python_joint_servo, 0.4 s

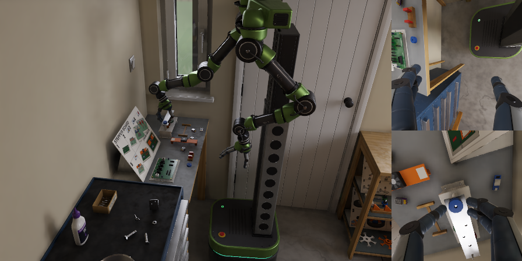R joints 1 30 45 9 -111 14, 566 -216 926, 5 -1 -100, 97 -25 6, 37, tips 0 -28 146, 12 26 146, -12 26 146. L joints -9 -54 120 4 -83 1, 115 201 926, 38 -11 -92, -92 9 -39, 126, tips 0 75 145, 12 -74 147, -12 -74 147. Torso joints 841. Base. Camera 201 1791 2083, 7 -85 -52, -100 -8 0
right.servo_j([0.020, 0.522, 0.791, 0.154, -1.937, 0.241])
right.gripper.move(0.037)
right.move_thumb(0.000, -0.028, 0.146)
right.move_index(0.012, 0.026, 0.146)
right.move_middle(-0.012, 0.026, 0.146)
left.servo_j([-0.159, -0.950, 2.096, 0.074, -1.442, 0.009])
left.gripper.move(0.126)
left.move_thumb(0.000, 0.075, 0.145)
left.move_index(0.012, -0.074, 0.147)
left.move_middle(-0.012, -0.074, 0.147)
torso.move(0.841)
base.move(0.000, 0.000, 0.000)

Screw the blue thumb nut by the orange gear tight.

right.servo_j([-0.068, 0.510, 0.793, -0.310, -1.882, -0.501])
right.move_middle(-0.012, 0.027, 0.146)
left.servo_j([-0.167, -0.950, 2.097, 0.076, -1.441, 0.016])
